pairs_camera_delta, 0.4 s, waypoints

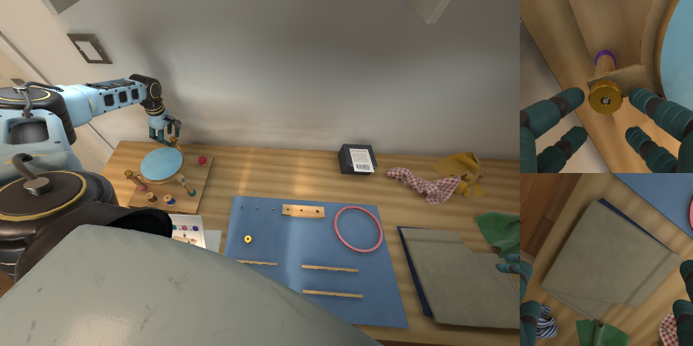R 542 230 369, 0 53 84, -52 -72 46, 112, tips 19 -66 131, 19 66 131, -19 66 131, -19 -66 131. L -361 -142 778, -8 51 85, -43 75 -49, 34, tips 19 25 131, 19 -25 131, -19 -24 131, -19 24 131. Base. Head 29 57. Camera 718, 0 -54 -84

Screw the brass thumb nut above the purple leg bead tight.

R: position x=+0 y=+0 z=+0 index index_x=+0 index_y=+0 index_z=+0 middle middle_x=+0 middle_y=+0 middle_z=+0 ring ring_x=+0 ring_y=+0 ring_z=+0 | L: position x=+1 y=+0 z=+2 rotation rx=+0.2 ry=+0.5 rz=+0.8 grip=-6 thumb thumb_x=+0 thumb_y=-4 thumb_z=+1 index index_x=+0 index_y=+5 index_z=+0 middle middle_x=+0 middle_y=+5 middle_z=+0 ring ring_x=+0 ring_y=-6 ring_z=+0 | base forward=+0 left=+0 turn_left=+0.0 | head pan=+0.0 tilt=-0.1
